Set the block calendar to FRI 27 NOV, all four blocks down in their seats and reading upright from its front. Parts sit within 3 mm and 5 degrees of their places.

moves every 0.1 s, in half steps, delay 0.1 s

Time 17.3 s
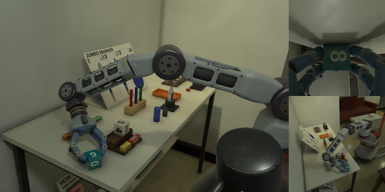C521 R461626426540561432586500551045t518470646i518530646m482531646r482470646e522550461

Rt500496500i500504500m500504500r500496500
Rt500495500i500505500m500505500r500495500
hold
Rr500497500
R500494502
R497476506
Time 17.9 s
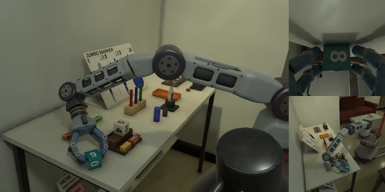C521 R461626426540561432586500551053t518465646i518535646m482535646r482466646e522550461

R497456510500502502500
R500436514497504508500
R508430517494508515500
R515438520490514525500
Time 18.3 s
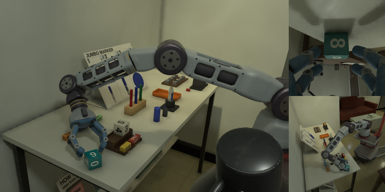C521 R461617428538561431587502550054t518465646i518535646m482535646r482465646e524543462

R521452523492518529500
R525464526495520532500
R527472524499518534500
R527478524503518535500
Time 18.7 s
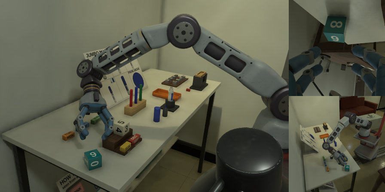C521 R465606433513563424589526537054t518465646i518535646m482535646r482465646e538516467

R525482524507518533500
R525484524511516534500
R525484522515514535500
R523488520519512533500
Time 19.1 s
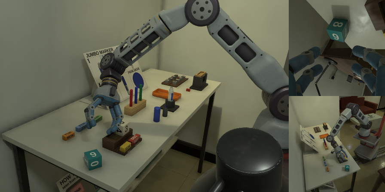C521 R469602438487567427584546528054t518465646i518535646m482535646r482465646e552500467

R523490520524510530500
R523492520526508528500
R523492520528506526500
R523496520531506525500
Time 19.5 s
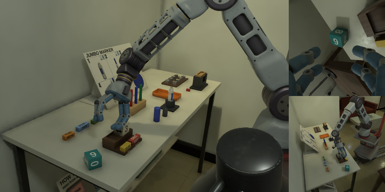C521 R473601442469573439576558531054t518465646i518535646m482535646r482465646e561491465

R522496517533504523500
R522496517533502521500
R522498517534502519500
R522500517536500517500
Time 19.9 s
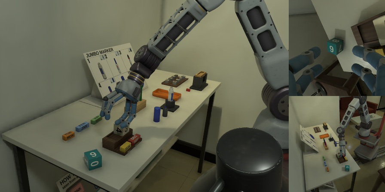C521 R478600447453579460565562544054t518465646i518535646m482535646r482465646e574482460

R522500517538498514500
R521500519539498512500
R520502517539498508500
R520504517540496506500
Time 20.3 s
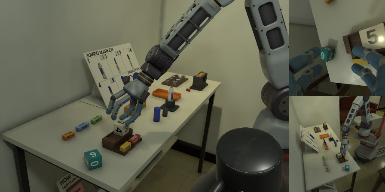C521 R482600451446581478559555559054t518465646i518535646m482535646r482465646e579479457

R518504515540494504500
R520508515540494502500
R520510517538494502500
R520510517538494500500
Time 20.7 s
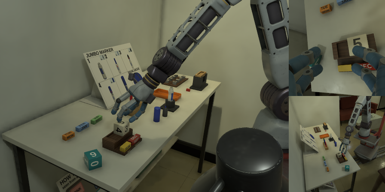C521 R486601456443582503554535577054t518465646i518535646m482535646r482465646e583477452

R518514517539494498500
R518518515539494496500
R516520514535496493500
R513522510525496492500
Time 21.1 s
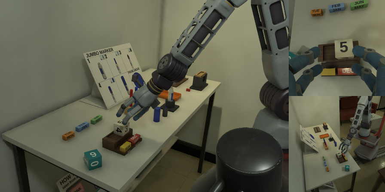C521 R490604460444580523550511586054t518465646i518535646m482535646r482465646e581478448

R507520507515498494500
R504510503507500497500
R502504500502500498500
hold
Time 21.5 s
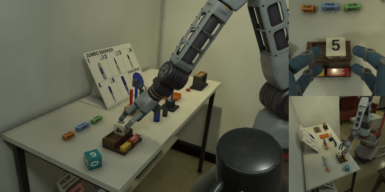C521 R491607461447579530550500587054t518465646i518535646m482535646r482465646e579479447

hold
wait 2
R498500500
hold
R498500498
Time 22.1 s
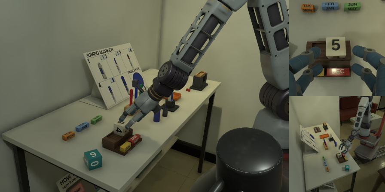C521 R491607461447580530549500587054t518465646i518535646m482535646r482465646e579479447

hold
R500500500
hold
R496506501
R492512503
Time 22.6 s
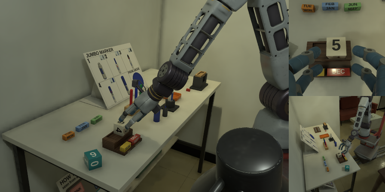C521 R491607461447580530549500587054t518465646i518535646m482535646r482465646e579479447

R483522508
R478528509502500502500
R476532509
R478530509
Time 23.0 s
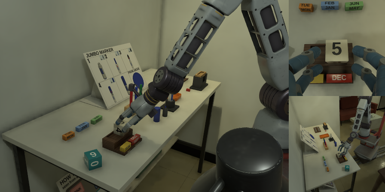C521 R487613463447579530550500587054t518465646i518535646m482535646r482465646e571483447

R484524510
R489516508
R493506505
R498504502
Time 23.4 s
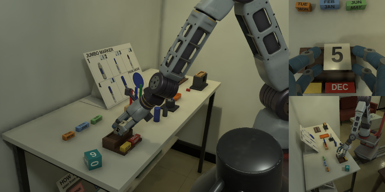C521 R484616465447579530550500587054t518465646i518535646m482535646r482465646e567486448

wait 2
Ri500499500m500499500r500501500
Rt500504500i500496500m500496500r500504500
Ri500495500m500495500r500505500
Rt500504500r500505500
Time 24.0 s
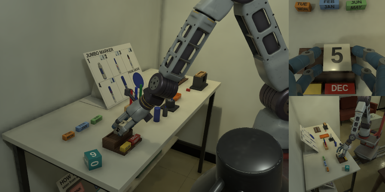C521 R484617465447579530549500587049t518468646i518532646m482533646r482468646e567486448

Rt500504500i500495500m500495500r500505500
Rt500501500i500500501m500499500r500501500
Rt500505499i500492498m500491498r500508498
Rt500513497i500481495m500481495r500519495
Rt500520494i500471489m500472490r500528490
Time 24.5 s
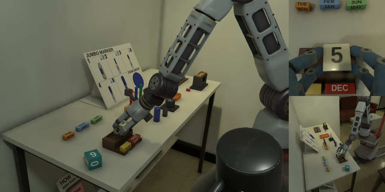C521 R484617465447579530550500587041t518472646i518528646m482529646r482472646e567486448

R500486500t500517495i500474492m500475492r500526492
R500470500500498498500t500514496i500478493m500478494r500522493
R501462504507490495500t500512496i500481494m500482495r500519494
R503466508514482490500t500511497i500483495m500484496r500517495
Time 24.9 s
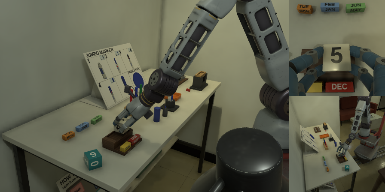C521 R484612465447579530547498588039t518472646i518528646m482528646r482473646e571484448

R504474513520476485500t500510497i500485496m500485496r500515496
R506482513523474483500
R506488513523472483500t500509497m500486496
R506490515523472483500
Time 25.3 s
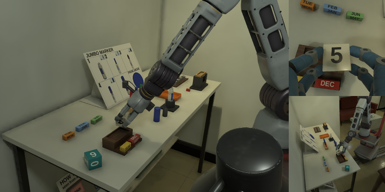C521 R485608467450580533531482593040t518472646i518528646m482528646r482472646e573482449

R504494515523472483500
R504496515523474483500t500511497i500484496m500484496r500517495
R506496515523474483500
R506496513523472483500t500512497i500483495m500483495r500518495
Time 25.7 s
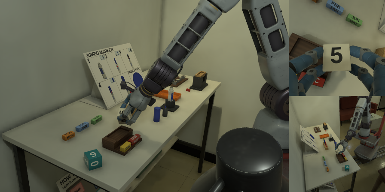C521 R487607471453581537506462592040t518472646i518528646m482528646r482472646e574481450

R506498513523472483500
R506498515523472483500
R506500515523472483500t500511497
R506500515523472483500
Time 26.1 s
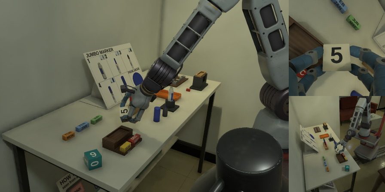C521 R488606474455580540482448583040t518472646i518528646m482528646r482473646e575481450

R506502515523474483500
R506500515523474483500
R506502513523472483500
R506502513523472483500
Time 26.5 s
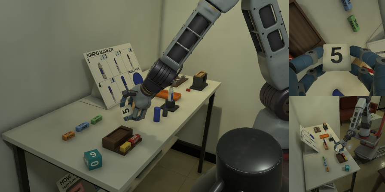C521 R489606477457578545459439568040t518472646i518528646m482528646r482473646e574482450

R506502513523472483500
R506502515523472483500
R506504515523474483500
R506504513523474483500
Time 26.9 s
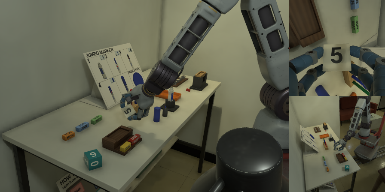C521 R491607481457576549439436547040t518472646i518528646m482528646r482473646e573482451

R506504513523472483500
R508506515523472483500
R506506515523472483500
R506506513523472483500
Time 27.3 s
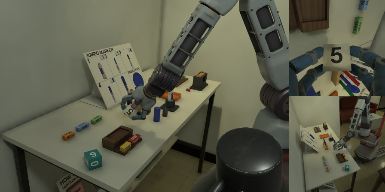C521 R492608484456573552424439522040t518472646i518528646m482528646r482473646e572483451

R506506513523474483500
R508508515523474483500
R506508515523472483500
R506508515523472483500
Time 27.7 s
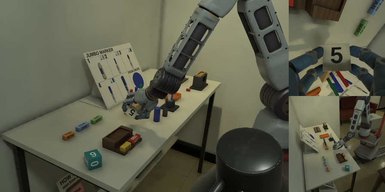C521 R493610487454570555415447496040t518472646i518528646m482528646r482473646e570484452

R508508515523472483500
R508510513522474485500
R506510513522474485500
R506512515523472483500
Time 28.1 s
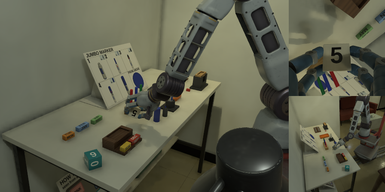C521 R494611490451566556413460471040t518472646i518528646m482528646r482473646e568485453

R508512515523472483500
R506514515523474483500
R506516515523474483500
R508520515523472483500
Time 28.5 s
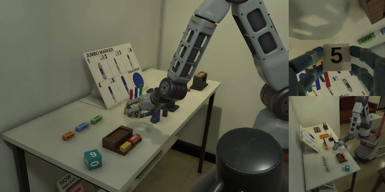C521 R496614493448564557416476451040t518472646i518528646m482528646r482473646e566486454

R508522513521472483500
R506528515520474485500
R504534511518478486500i500484496m500484496r500517495
R503538508514484490500
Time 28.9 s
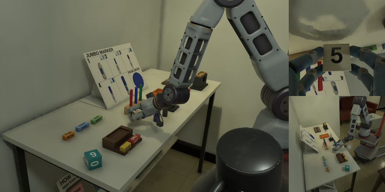C521 R497620496444561556427496432040t518472646i518528646m482528646r482473646e560491458

R501534504507492495500
R502530502
R502518500
R500506500
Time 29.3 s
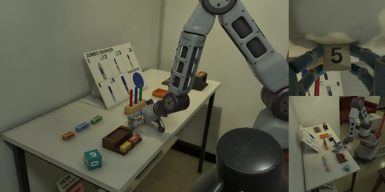C521 R497626496443561556430500429040t518472646i518528646m482528646r482473646e555495459

hold
hold
R500500500500500500500
hold
hold
hold
R500500500
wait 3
Rt500509498i500487497m500486497r500514496
Rt500503499i500495499m500495499r500505499
Rt500499500i500501500m500501500r500499500
hold
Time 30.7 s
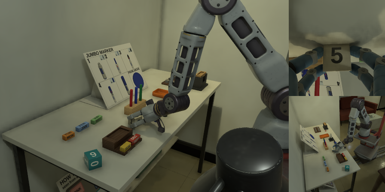C521 R497626496443561556430500429042t518471646i518529646m482529646r482472646e555495459

Rt500499500
Ri500501500m500501500r500499500
Rt500497500i500502500m500502500r500498500
Rt500495500i500506500m500505500r500494500
Ri500505500
hold
R500498500
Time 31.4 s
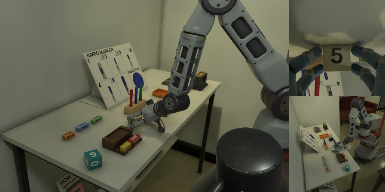C521 R497626496443561556430500429053t518466646i518534646m482534646r482466646e555495459

R502486498t500499501
R505468495
R505446491
R503430490
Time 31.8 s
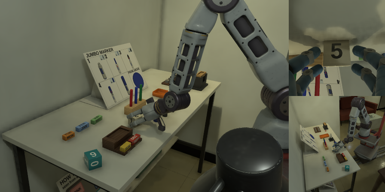C521 R498621496443561556430500429055t518464647i518535646m482535646r482465646e561490457

R499416482500502500500
R490406468
R481408451500504500500
R475416438498506500500
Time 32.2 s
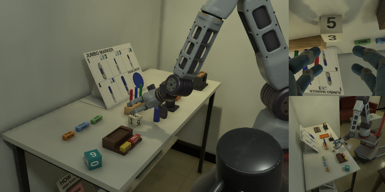C521 R497603491444560556429500430055t518464647i518535646m482535646r482465646e577480452

R467432424500508498500
R462442416500508500500
R459460407500508500500
R460468403500510500500
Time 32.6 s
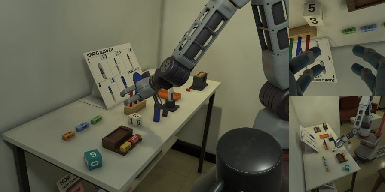C521 R491590477447561559426500433055t518464647i518535646m482535646r482465646e583477446

R456484401500510500500
R456494401500510500500
R454506402500508500500
R454514402500508500500
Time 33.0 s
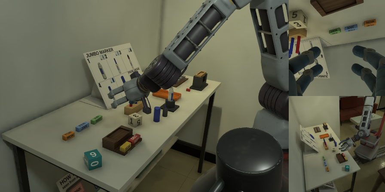C521 R482586456451561563421500439055t518464647i518535646m482535646r482465646e577481436

R455526405500508500500
R459536405498508500500
R460550411498508500500
R463562420500508500500
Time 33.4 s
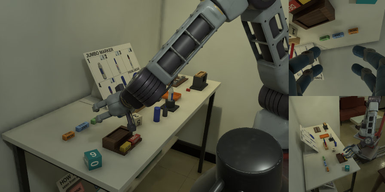C521 R472592433456561566417500444055t518464647i518535646m482535646r482465646e563494421

R469578435500506500500
R477586450500504502500
R484578469
R492562485
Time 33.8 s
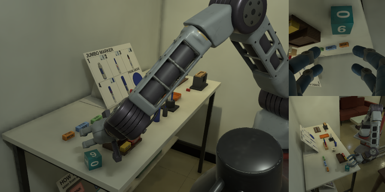C521 R466608420459561568414500448055t518464647i518535646m482535646r482465646e553508411

R499534496500500500500
hold
R500500500
hold
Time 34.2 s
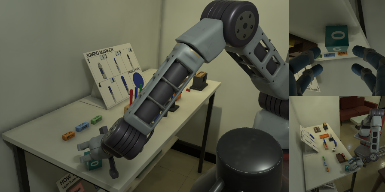C521 R465615419459561568414500449055t518464647i518535646m482535646r482465646e551511410

R500502500
R499512504
R497524508
R494536511
R492542511500498500500
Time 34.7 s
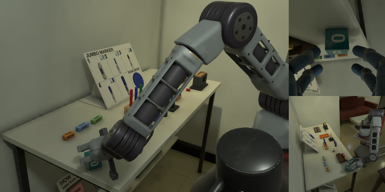C521 R465617420459561568414500449055t518464647i518535646m482535646r482465646e550512410

R495540509
R497530506
R498516502
hold
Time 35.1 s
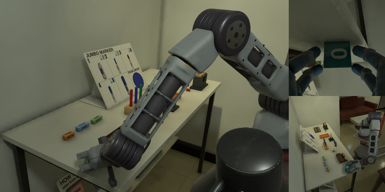C521 R464625422459561568415500448055t518464647i518535646m482535646r482465646e546517409

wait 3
Rt500502500i500499501m500499501r500501501
Rt500505500i500496501m500496501r500504501
Rt500505500i500495500m500495500
Rt500505500i500495500m500495500r500505500
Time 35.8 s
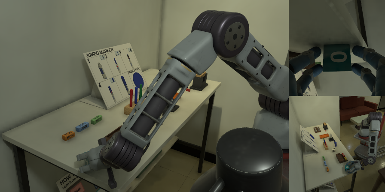C521 R464626422459561568415500448052t518466647i518534647m482534647r482466647e546517409

Ri500496499m500497499
Rt500510497i500485496m500485496r500515496
R502498502t500501500i500497500m500497500r500503500
R501484504497500504500t500505499i500494499m500494499r500507499
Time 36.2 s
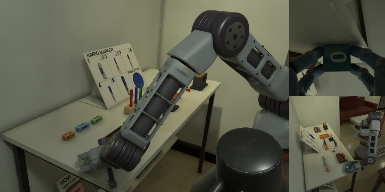C521 R464626422459561568415500448041t518471646i518529646m482529646r482471646e546517409

R503468507493498507500t500511497i500486496m500486496r500515496
R506462513484496512500t500516496i500479494m500480494r500521494
R509466522475494517500t500513496i500482495m500482495r500518494
R512474526469496518500t500511497i500484496m500484496r500516496
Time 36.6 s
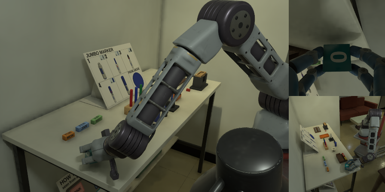C521 R465619424452564560417487446040t518473646i518528646m482528646r482473646e551508415

R514480528465498517500t500509498i500486497m500487497r500513497
R512482526463498515500t500508498i500488497m500488497r500512497
R512482528462500513500r500511497
R512486528462502511500t500507498i500489498m500490498r500510497
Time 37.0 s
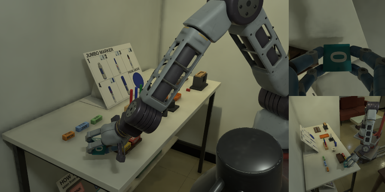C521 R467616429444570544420467450040t518472646i518528646m482528646r482472646e557499422

R512486528462504509500i500490498
R510488528463506505500r500510498
R510488528461506502500i500489498
R510490528461508502500t500508498
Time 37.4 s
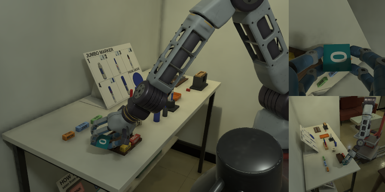C521 R469613434441577526420451465040t518472646i518529646m482529646r482472646e562491433

R512488528462510500500
R512490528462510498500
R512492530462510496500
R510492530462510494500
